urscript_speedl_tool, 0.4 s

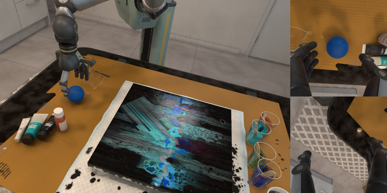R -359 444 1032, 0 100 -1, 48 0 -88, 126, tips 0 -75 145, 23 74 147, 0 74 147, -23 74 147. L -224 546 660, 1 100 0, -29 1 -96, 97, tips 0 58 145, 23 -57 147, 0 -57 147, -23 -57 147. Camera 641, 7 66 75, 99 -10 0

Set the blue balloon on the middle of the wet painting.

speedl(in_tool([0.000, -0.001, 0.000, 0.00, 0.00, 0.00]), a=5) # right
rq_move(0) # right
set_thumb([0.000, 0.000, 0.000]) # right
set_index([0.000, 0.000, 0.000]) # right
set_middle([0.000, 0.000, 0.000]) # right
set_ring([0.000, 0.000, 0.000]) # right
speedl(in_tool([-0.002, -0.003, 0.046, 0.00, 0.00, 0.00]), a=5) # left
rq_move(56) # left
set_thumb([0.000, 0.000, 0.000]) # left
set_index([0.000, 0.000, 0.000]) # left
set_middle([0.000, 0.000, 0.000]) # left
set_ring([0.000, 0.000, 0.000]) # left
